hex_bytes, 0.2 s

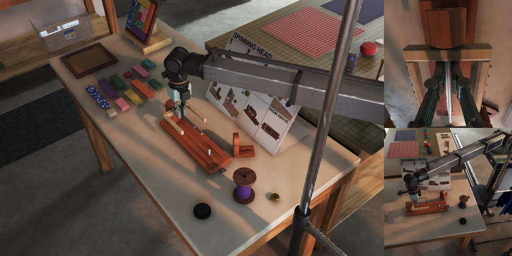R -107 910 1020, -5 100 0, 82 4 58, 8. Camera 1011, -5 70 72, 100 7 0

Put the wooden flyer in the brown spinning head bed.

8258017F4800800800FFF
